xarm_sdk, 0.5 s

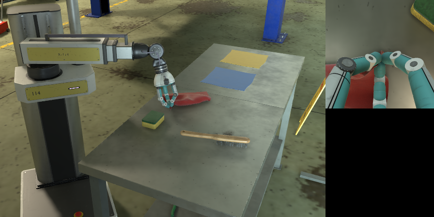R 305 518 33, 35 14 -93, -57 -76 -33, 0, tips 0 -5 146, 6 8 146, -8 4 142. Camera 1637 34 792, -83 28 -48, 32 95 0
arm.set_servo_cartesian([305.3, 518.0, 32.7, -160.7, -10.5, -40.6])
arm.set_gripper_position(2)
arm.move_thumb(0.0, -5.5, 145.8)
arm.move_index(6.3, 7.5, 146.4)
arm.move_middle(-8.0, 4.5, 142.4)

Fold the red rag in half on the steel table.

arm.set_servo_cartesian([372.3, 550.8, 30.6, -161.5, -8.7, -43.5])
arm.set_gripper_position(196)
arm.move_thumb(0.0, 21.8, 125.9)
arm.move_index(-25.8, -14.6, 114.9)
arm.move_middle(19.0, -10.7, 119.6)
